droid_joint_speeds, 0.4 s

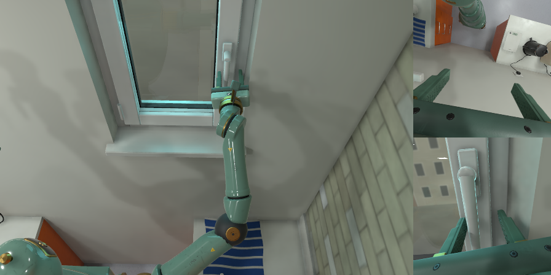R joints 127 57 -86 64 -114 48 -10, 606 -483 1873, 100 -1 0, -1 -99 15, 55. L joints 166 16 -146 56 -97 162 127, 353 243 1808, 0 0 -100, 0 100 0, 110. Torso joints 688. Camera -194 -405 2605, 60 -1 -80, 1 -100 2

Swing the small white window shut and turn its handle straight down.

[0.02, 0.09, 0.01, 0.17, -0.09, 0.05, 0.24, 0.50, 0.00, 0.00, 0.00, 0.00, 0.00, 0.00, 0.00, 0.00, 0.000]
